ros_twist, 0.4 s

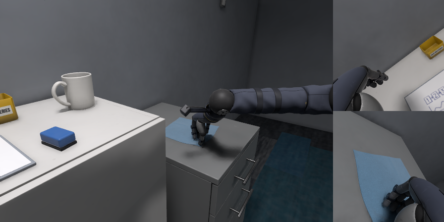R 495 -441 17, 7 -6 -100, 77 -63 9, 27, tips 14 26 124, 21 68 126, 4 68 125, -13 68 122, -28 70 110. L 578 247 447, 0 0 -100, -100 0 0, 96, tips 15 12 123, 21 -106 124, 4 -106 125, -13 -107 122, -28 -104 102. Camera 180 142 388, 58 -73 -37, -79 -62 -1

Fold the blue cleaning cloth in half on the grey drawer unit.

right_twist: {linear: {x: 0.000, y: -0.001, z: -0.001}, angular: {x: 0.00, y: 0.00, z: 0.00}}
right_gripper: {position: 0.018}
right_thumb: {thumb_x: 0.001, thumb_y: 0.012, thumb_z: -0.002}
right_index: {index_x: 0.000, index_y: -0.015, index_z: -0.003}
right_middle: {middle_x: 0.000, middle_y: -0.010, middle_z: 0.000}
right_ring: {ring_x: 0.000, ring_y: -0.025, ring_z: 0.000}
right_little: {little_x: 0.002, little_y: -0.023, little_z: 0.000}
left_twist: {linear: {x: 0.000, y: 0.000, z: 0.000}, angular: {x: 0.00, y: 0.00, z: 0.00}}
left_gripper: {position: 0.096}
left_thumb: {thumb_x: 0.000, thumb_y: 0.000, thumb_z: 0.000}
left_index: {index_x: 0.000, index_y: 0.000, index_z: 0.000}
left_middle: {middle_x: 0.000, middle_y: 0.000, middle_z: 0.000}
left_ring: {ring_x: 0.000, ring_y: 0.000, ring_z: 0.000}
left_little: {little_x: 0.000, little_y: 0.000, little_z: 0.000}
